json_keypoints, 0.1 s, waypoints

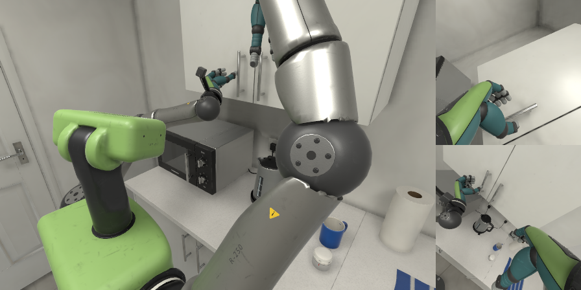R 375 -108 714, 0 0 -100, 98 21 0, 96, tips 15 -12 123, 21 106 124, 4 106 125, -13 107 122, -28 104 102. L 584 199 633, 95 -5 31, -5 -100 0, 45, tips 15 -17 124, 21 -77 125, 4 -77 125, -12 -78 122, -27 -80 109. Camera -45 -402 758, 62 65 -43, 72 -69 -1
{"right": {"points": [375.3, -108.2, 833.8, 318.7, -120.1, 713.7, 432.2, -96.3, 713.8], "thumb": [14.9, -12.0, 123.1], "index": [21.1, 105.6, 124.2], "middle": [3.9, 106.3, 125.3], "ring": [-12.6, 106.7, 121.6], "little": [-28.1, 104.4, 102.2]}, "left": {"points": [470.4, 204.6, 596.2, 582.8, 166.3, 633.1, 586.2, 231.0, 633.1], "thumb": [15.2, -16.8, 124.2], "index": [20.9, -76.7, 125.2], "middle": [4.1, -76.6, 125.1], "ring": [-12.4, -77.5, 121.7], "little": [-27.2, -79.6, 109.2]}}

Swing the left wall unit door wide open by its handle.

{"right": {"points": [375.3, -108.4, 833.7, 318.6, -120.3, 713.7, 432.2, -96.4, 713.8]}, "left": {"points": [489.7, 206.2, 598.2, 602.3, 166.7, 632.8, 606.3, 230.7, 633.4], "thumb": [14.7, -16.8, 123.8], "middle": [4.1, -76.6, 125.0], "ring": [-12.5, -77.3, 121.6], "little": [-27.1, -79.4, 109.2]}}
